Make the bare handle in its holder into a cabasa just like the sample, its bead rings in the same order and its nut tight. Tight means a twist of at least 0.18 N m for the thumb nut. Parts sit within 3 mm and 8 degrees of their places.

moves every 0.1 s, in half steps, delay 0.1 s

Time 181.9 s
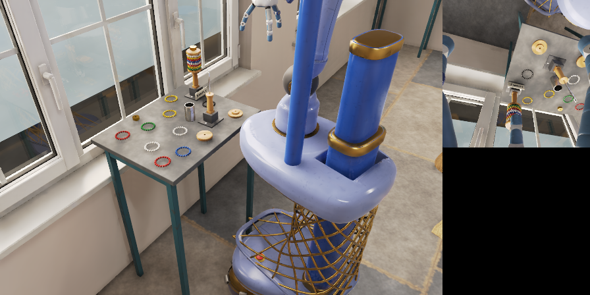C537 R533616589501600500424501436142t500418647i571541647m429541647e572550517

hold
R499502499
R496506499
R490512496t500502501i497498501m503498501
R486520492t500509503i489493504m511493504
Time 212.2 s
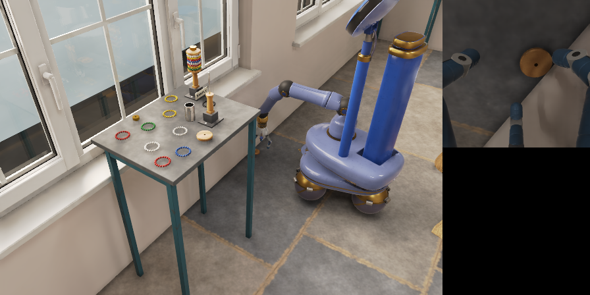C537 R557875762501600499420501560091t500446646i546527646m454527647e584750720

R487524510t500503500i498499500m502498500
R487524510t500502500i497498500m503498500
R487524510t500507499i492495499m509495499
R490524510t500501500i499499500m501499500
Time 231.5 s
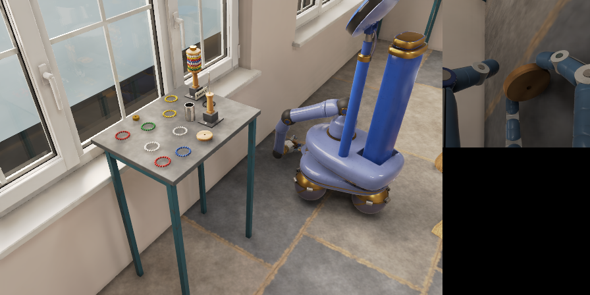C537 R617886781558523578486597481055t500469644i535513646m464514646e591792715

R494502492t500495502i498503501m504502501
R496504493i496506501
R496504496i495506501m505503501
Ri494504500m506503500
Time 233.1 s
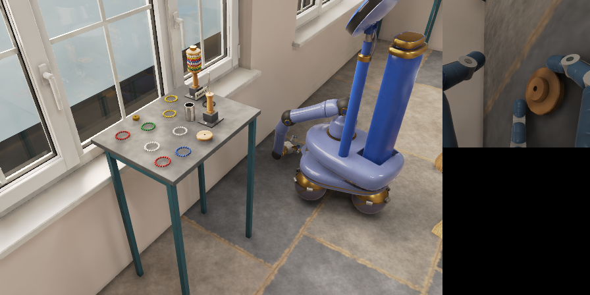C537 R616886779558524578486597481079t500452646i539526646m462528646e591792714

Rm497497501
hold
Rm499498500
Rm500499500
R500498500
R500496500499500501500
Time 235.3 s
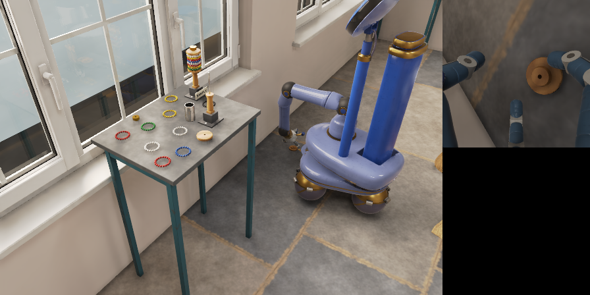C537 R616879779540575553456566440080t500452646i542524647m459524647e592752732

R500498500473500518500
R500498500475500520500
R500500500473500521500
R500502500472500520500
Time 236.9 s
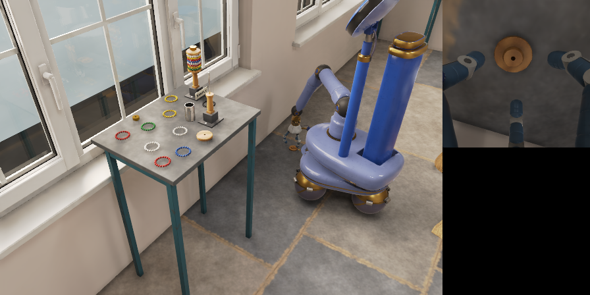C537 R614881777501600500441501419080t500452646i542524647m459524647e644744762

hold
R500500500t500498501i501501501m498501501
Rt500490503i509505502m491505502
Rt500482503i519511502m481511502
Rt500473500i524514500m476514500
Rt500477498i521512498m479512498
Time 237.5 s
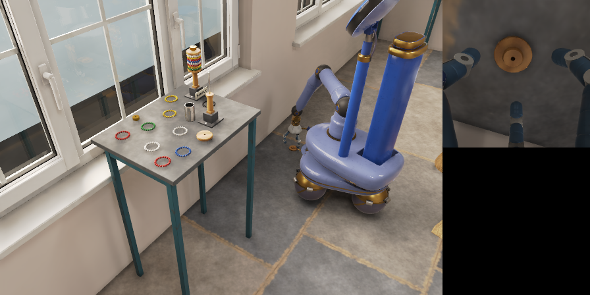C537 R614881777501600500441501419108t500438649i554531649m446531649e644744762

hold
Rt500492498m494503498
hold
Rt500499499
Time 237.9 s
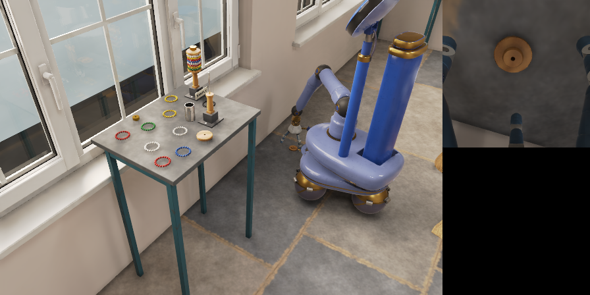C537 R614881777501600500441501419142t500419647i570540647m430541647e644744762

Rt500501500m501500500
R500502500
Rt500503500i498499499m503498500
R501504501t500504501i496498501m504498501
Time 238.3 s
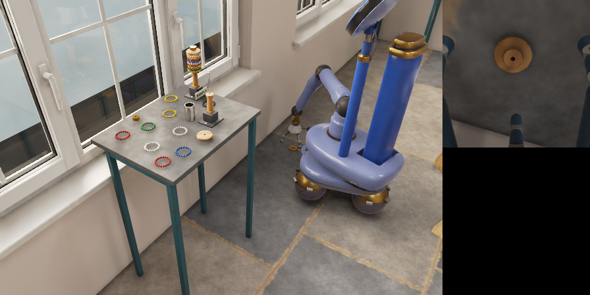C537 R614882777501600500441501419142t500419647i570541647m430541647e644744762

R501504501t500501500i500500499m500499500
R501506501t500503500i497498500m502499500
R501506501t500503501i496498501m504498501
R500506500t500499500i500500499m500500499
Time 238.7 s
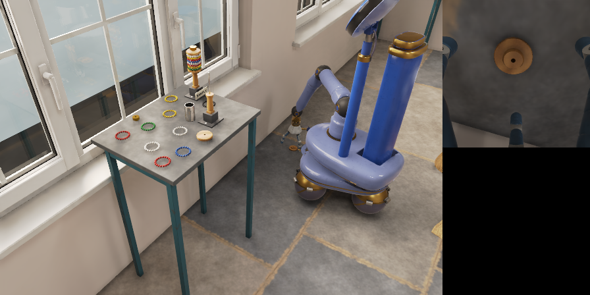C537 R615883777501600500441500419139t500423647i567539647m433539647e644746762

R500504500t500504499i497498499m503498499
R501504501t500503499
R501506501t500507500i496498500m504498500
R503506500t500503500i495497500m504498500
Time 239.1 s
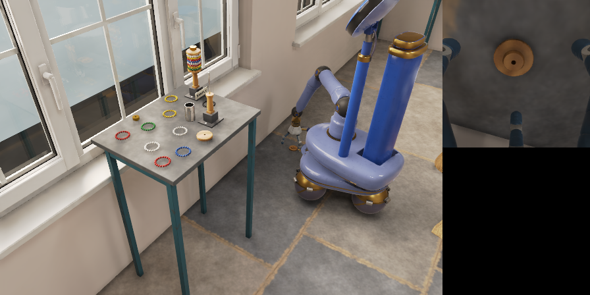C537 R615884777501600500441501419130t500426647i563536646m437536647e644747762

R503506500t500503500i495497500m505497500
Rt500502500i495497500
R500504500t500506500i495497500m504497500
R500506500t500503500m504498500
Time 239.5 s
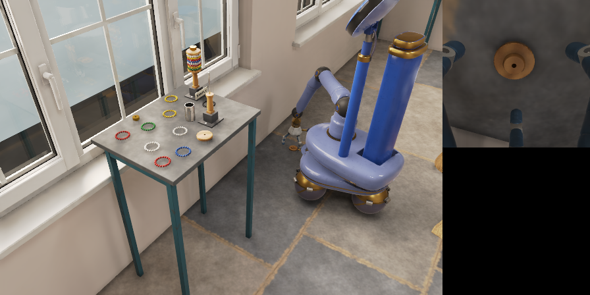C537 R615885777501600500441501419120t500430647i558533646m442534646e644748762

R500506500t500506500i495497500m505497500
R500504500t500502500m504498500
R501504501t500506500i495497500m505497500
R501506501t500502500
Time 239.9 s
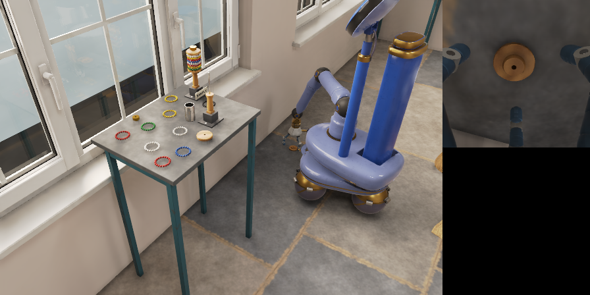C537 R615886777501600500441501419109t500436647i553531646m446531646e644749762

R501506501t500506500i496497500m505497500
R500506500t500503500
R500506500t500506500i496497500m505497500
R500504500t500503500
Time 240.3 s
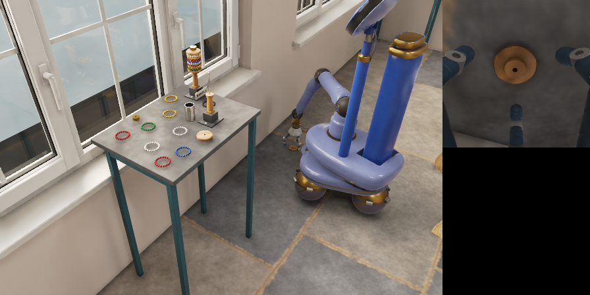C537 R615888778501600500441500419098t500441647i549528646m451528646e644750763

R500504500t500503500i495498500m505497500
R500504500t500503500
R501506501t500506500i495498500m505497500
R501506501t500503500m503498500
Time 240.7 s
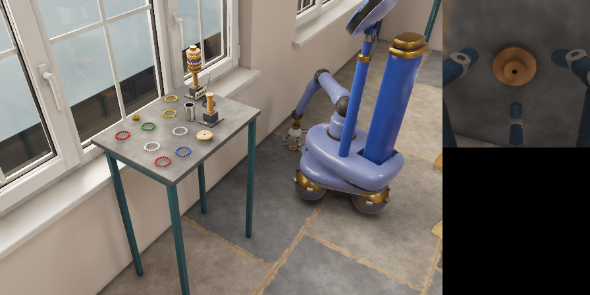C537 R616889778501600500441501419087t500446647i544526646m456525646e644751763

R501506501t500506500i496497500m504498500
Ri497498500
R500504500t500505500i496498500m504498500
R500504500t500505500
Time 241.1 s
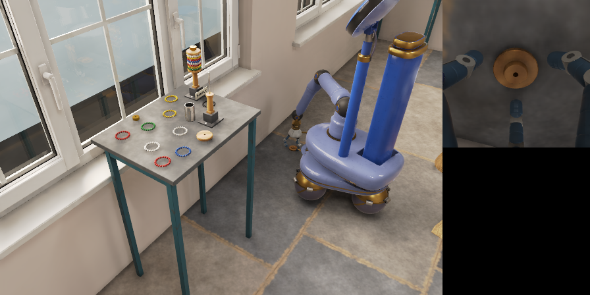C537 R616890778501600500441501419078t500451647i540523646m460523646e644753763

Rt500502500i497498500m503498500
Ri499499500m501500500
Rt500501500
Rt500502500
hold
R500500500
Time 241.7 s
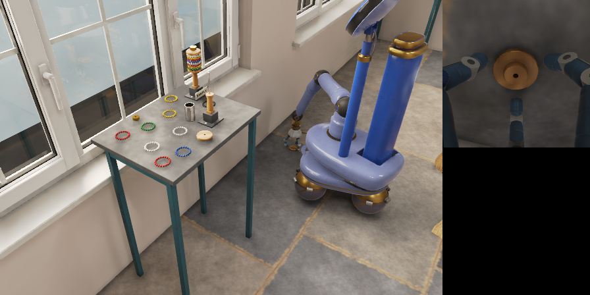C537 R616891778501600500441501419071t500456647i538522646m462522646e644753763

R501502501
R501506501t500501499m500499499
R500506500i500500499
R499506499t500501500i498499500m501499500
R500508500t500500499i499500499m500500499
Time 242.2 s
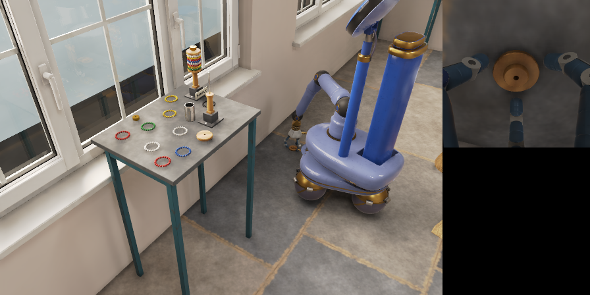C537 R616892778501600500441500419070t500457646i538522646m463521646e644754763

R500510500t500501500i498499500m502499500
R500510500t500504499i494497499m506497499
R500508500t500500499i500500499m500500499
R500506500
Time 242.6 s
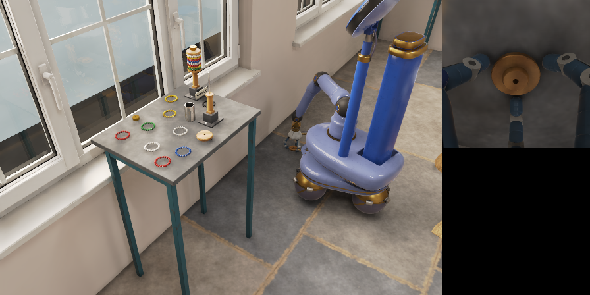C537 R616894778501600500441500419064t500459646i534520645m466520645e643756763

Rt500498499
R501502501i503502500
Ri503502500m498501500
R500502500i504501500
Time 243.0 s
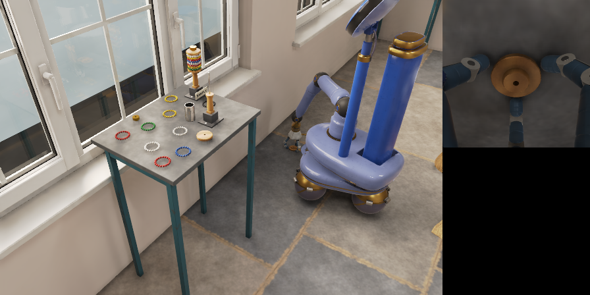C537 R616894778501600500441500419067t500458644i535521644m465521644e644757763

hold
Rt500504497i499498496m502498496
Rt500505494i496498494m504498494
Rt500505494i495498494m504498494
Rt500505494i495498494m504498494
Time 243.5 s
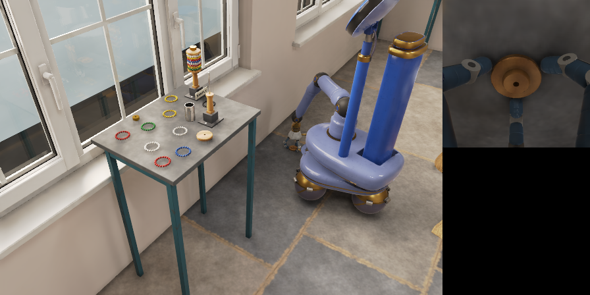C537 R616895778501600500441500419058t500462639i532519639m468519639e643757763

Ri496497494m504497494
Ri496497495m504497495
Rt500501498i496497497m504497497
Rt500502498i496498499m499500500
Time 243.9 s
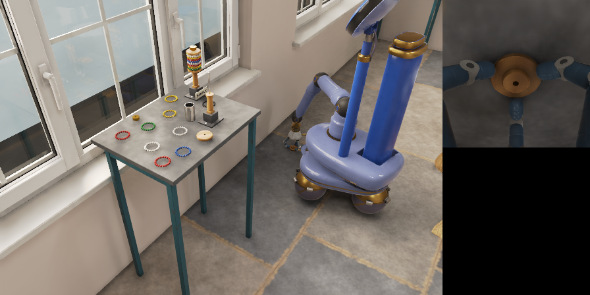C537 R616895778501600500441501419049t500466636i527516633m473516633e643757763

Rt500503497i496498500m499501501
Rt500504498i495498500
Rt500504499i496497500
Ri495497500
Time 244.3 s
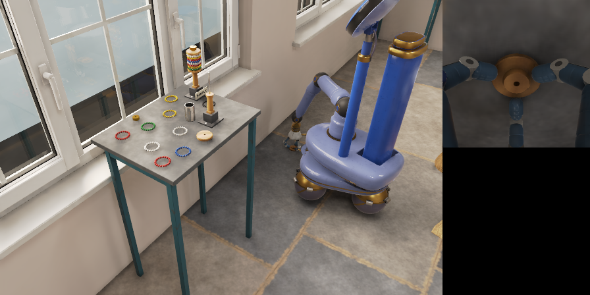C537 R616895778501600500441501419043t500470633i522513633m472516634e643757763

Rt500502500i496497500
Rt500504500i495498500
Rt500506500i495498500
Ri495497500
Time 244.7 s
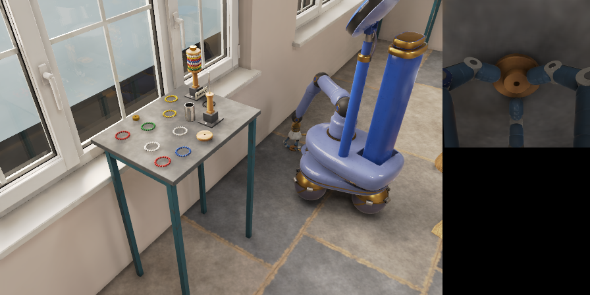C537 R616895778501600500441501419036t500474633i518510633m472516634e643757763

Rt500504500i500500499
Rt500503500i501500500
Rt500503500i502501500
Rt500503500
Rt500499499i499499499m501499499
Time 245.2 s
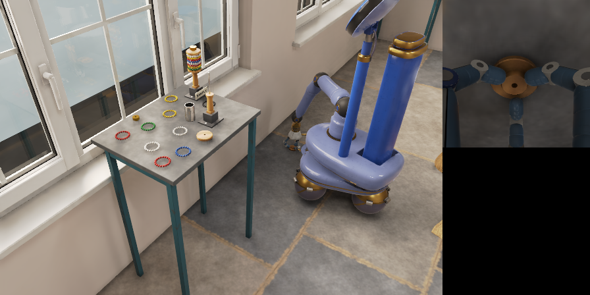C537 R616895778501600500441501419033t500479633i517510633m472516634e643757763

Rt500501498i495497498m504497498
Rt500501498i494497497m506497497
hold
Rt500502499
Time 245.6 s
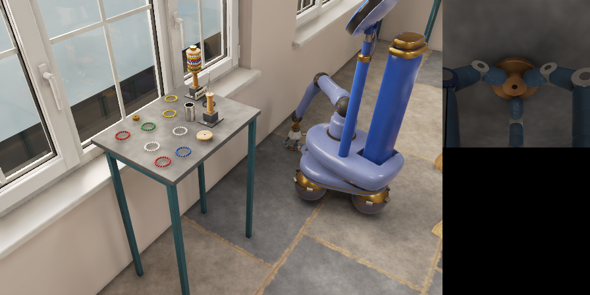C537 R616895778501600500441501419026t500480631i513508631m476514632e643757763

Rt500502500i498499499m501499499
hold
R500498500t500501500
R500494500t500500499i500499500m501500500
R500492500t500500499i501500500m500500501
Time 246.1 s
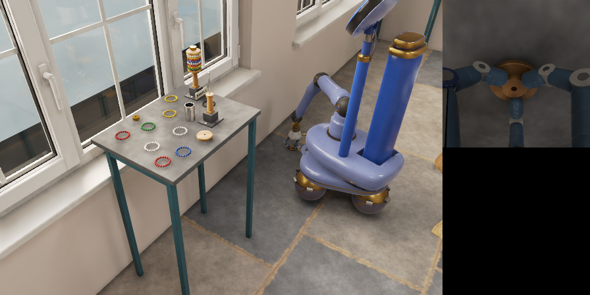C537 R616894778501600500441501419026t500480632i513508631m476514632e643756763

Rt500499499m499501500
Rt500497500i503502500m498501500
Rt500490502i512507501m493504506
Rt500490502i512507501m494503505
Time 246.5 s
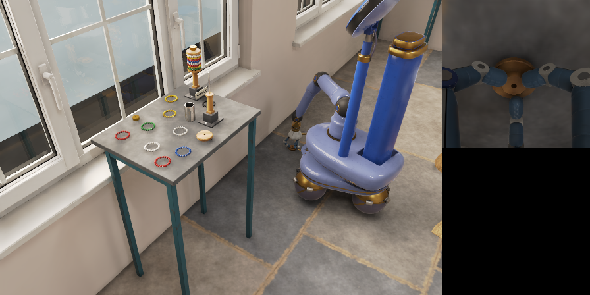C537 R616894778501600500441501419029t500478631i515508631m475515632e643756763

Ri510506501m497502503
Rm501500498
Rm503499496
Rm503498497
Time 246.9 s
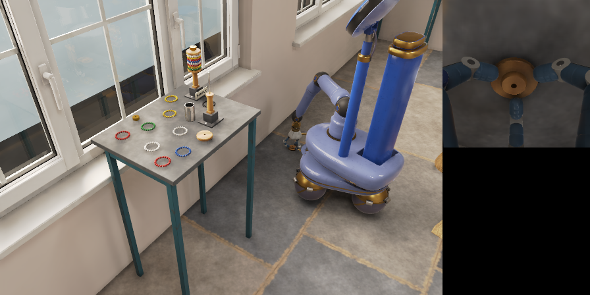C537 R616894778501600500441501419046t500469633i526515632m472517634e643756763

hold
Ri501500500
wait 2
R500492500t500498501i502501502m498501501
R501484499t500497502i503502503m497502502
R501488499t500496503i504502504m496502504
